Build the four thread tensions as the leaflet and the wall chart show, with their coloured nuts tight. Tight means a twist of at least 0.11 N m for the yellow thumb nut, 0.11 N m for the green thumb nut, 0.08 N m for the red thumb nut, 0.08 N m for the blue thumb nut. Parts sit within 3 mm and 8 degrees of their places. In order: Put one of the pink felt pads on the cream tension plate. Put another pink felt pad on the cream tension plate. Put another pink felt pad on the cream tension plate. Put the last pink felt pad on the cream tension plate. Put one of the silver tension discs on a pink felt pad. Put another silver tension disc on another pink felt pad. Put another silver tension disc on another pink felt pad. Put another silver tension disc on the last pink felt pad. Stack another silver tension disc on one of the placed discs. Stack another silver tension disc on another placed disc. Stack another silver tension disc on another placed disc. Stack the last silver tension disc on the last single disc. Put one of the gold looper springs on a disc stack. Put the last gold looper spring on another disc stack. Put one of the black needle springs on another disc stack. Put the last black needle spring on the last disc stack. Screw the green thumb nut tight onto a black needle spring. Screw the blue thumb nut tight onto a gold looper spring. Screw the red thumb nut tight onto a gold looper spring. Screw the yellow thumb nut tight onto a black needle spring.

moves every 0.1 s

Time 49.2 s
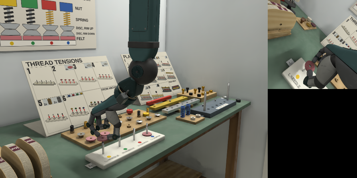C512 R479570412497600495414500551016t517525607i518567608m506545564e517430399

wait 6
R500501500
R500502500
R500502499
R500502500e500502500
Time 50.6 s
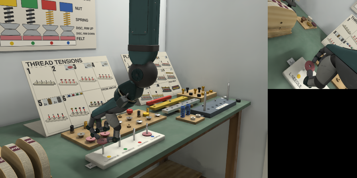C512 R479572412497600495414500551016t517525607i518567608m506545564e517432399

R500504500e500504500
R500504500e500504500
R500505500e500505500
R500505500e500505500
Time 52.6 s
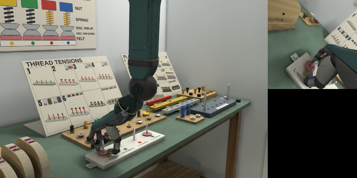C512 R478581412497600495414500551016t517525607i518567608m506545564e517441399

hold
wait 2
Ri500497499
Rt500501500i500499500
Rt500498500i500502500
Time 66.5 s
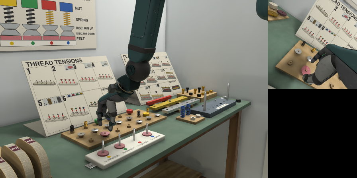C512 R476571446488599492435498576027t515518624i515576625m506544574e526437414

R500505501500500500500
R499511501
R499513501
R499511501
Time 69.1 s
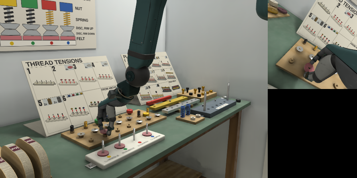C512 R476575446488599491435498576016t515525625i516568625m506544568e526440414

R511477496500501500500
R520477492
R531481487500502500500
R538487484499503500500
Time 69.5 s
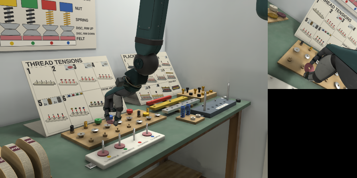C512 R484565443487599492436498577016t515525625i516568625m506544567e528429414

R538496484
R534503486500502500500
R527506489500502500500
R519506491
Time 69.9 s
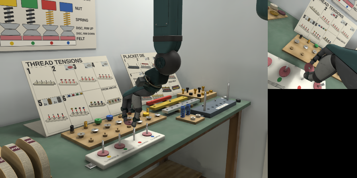C512 R497564437486599493439498579016t515525625i516568625m506544567e530426416

R510504495
hold
hold
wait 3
R501501500
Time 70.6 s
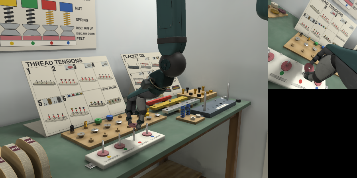C512 R501566435487599493439498579016t515525625i516568625m506544567e531427416

R501502500
hold
R500501501
R500500501500500500500
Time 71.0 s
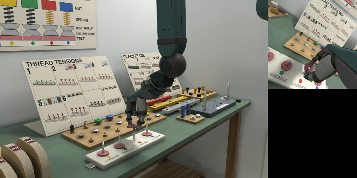C512 R501567435487599493439498579016t515525625i516568625m506544567e531427417

R500500500
hold
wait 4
Re501500500
R500501500
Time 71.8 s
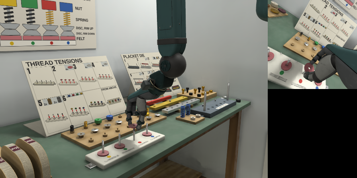C512 R501567435487599493439498579016t515525625i516568625m506544567e531428416

R500502500
R500502500
R501503500e500503500
R500503500
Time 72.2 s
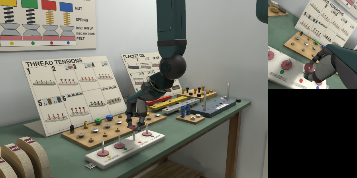C512 R501568435487599493439498579016t515525625i516568625m506544567e531429417

R500503500e500503500
R500503500e500503500
R500504500e500504500
R500505500e500505500
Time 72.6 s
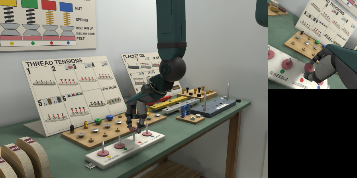C512 R501569435487599493439498579016t515525625i516568625m506544567e531430417

R500505500e500505500
R500505500e501505500
R500504500
R500505500
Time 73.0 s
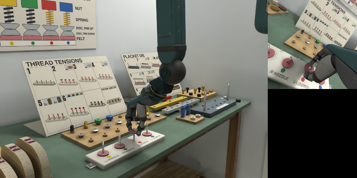C512 R501571435487599493439498579016t515525625i516568625m506544567e531432416

R500505500e500505500
R501505500
R501505500e500505500
R500505500e500505500
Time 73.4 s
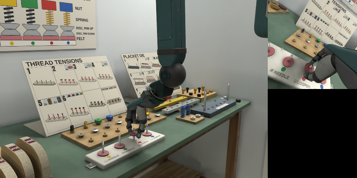C512 R501573435487599493439498579016t515525624i516568626m506544567e531434417

R500505500
R500504500e500504500
R500504500
R500503500e500503500
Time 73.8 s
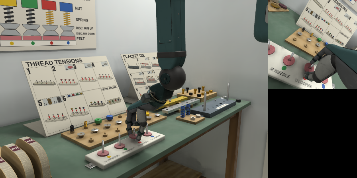C512 R501576435487599493439498579016t515525624i516568626m506544567e531436417

R500502500
R500502500e500503500
R500502500
R500502500e500502500
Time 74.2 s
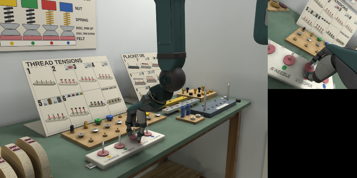C512 R501576435487599493439498579016t515525624i516568626m506544567e531437417

hold
hold
hold
Rt501503499i500497499
R501500500t500501500i500499500
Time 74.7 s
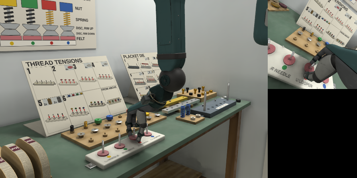C512 R501577435487599493439498579016t515525624i515568625m506544567e531438417

Rt500498500i500502500
Rt500496500i500504500
Rt500492500i500508500m500500502
Rt500494500m500500504
